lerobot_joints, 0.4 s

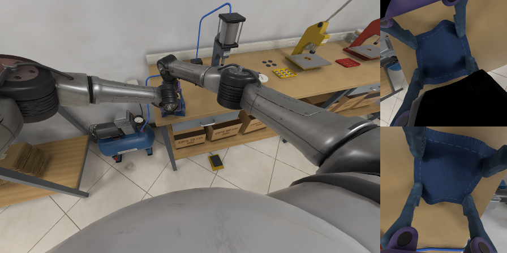R joints 75 -5 -85 28 -104 78 44, 650 -61 15, 4 -1 -100, 19 98 0, 88. L joints 90 -1 -120 75 -115 52 -98, 575 -48 18, 47 -9 -88, -19 -98 0, 90. Torso joints 227. Camera 110 -18 508, 58 -15 -80, -25 -97 0
{"right_j1.pos": 75.3, "right_j2.pos": -4.7, "right_j3.pos": -84.5, "right_j4.pos": 27.7, "right_j5.pos": -104.4, "right_j6.pos": 78.4, "right_j7.pos": 44.2, "right_grip.pos": 88, "left_j1.pos": 89.8, "left_j2.pos": -1.1, "left_j3.pos": -120.1, "left_j4.pos": 74.8, "left_j5.pos": -114.7, "left_j6.pos": 51.8, "left_j7.pos": -98.4, "left_grip.pos": 90, "t1.pos": 227.1}

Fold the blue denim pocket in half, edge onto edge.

{"right_j1.pos": 75.3, "right_j2.pos": -5.6, "right_j3.pos": -84.4, "right_j4.pos": 26.0, "right_j5.pos": -104.1, "right_j6.pos": 78.5, "right_j7.pos": 43.3, "right_grip.pos": 75, "left_j1.pos": 89.9, "left_j2.pos": -0.6, "left_j3.pos": -120.2, "left_j4.pos": 75.3, "left_j5.pos": -114.6, "left_j6.pos": 51.7, "left_j7.pos": -98.6, "left_grip.pos": 80, "t1.pos": 226.7}
